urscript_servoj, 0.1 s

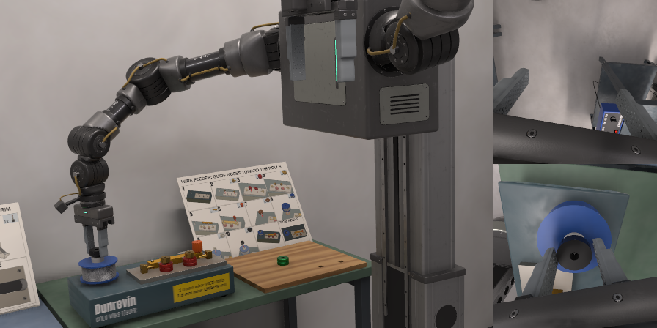R joints 80 43 -120 68 -52 6 -85, 545 -454 927, 0 0 -100, 41 -91 0, 46. L joints -13 136 17 108 -72 42 127, 411 482 1386, 0 0 -100, 0 100 0, 110. Torso joints 935. Base. Camera 849 1226 1417, -40 -90 -17, -91 41 -5
servoj([1.3878, 0.7448, -2.1030, 1.1795, -0.9082, 0.1114, -1.4825]) # right
rq_move(149) # right
servoj([-0.2236, 2.3753, 0.2910, 1.8783, -1.2584, 0.7265, 2.2137]) # left
rq_move(0) # left
set_torso([0.935])
set_base([0.000, 0.000, 0.0000])

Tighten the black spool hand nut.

servoj([1.4253, 0.7273, -2.1946, 1.1916, -0.8557, 0.1469, -1.9529]) # right
servoj([-0.2236, 2.3762, 0.2907, 1.8764, -1.2588, 0.7279, 2.2120]) # left
set_base([0.000, 0.000, -0.0003])
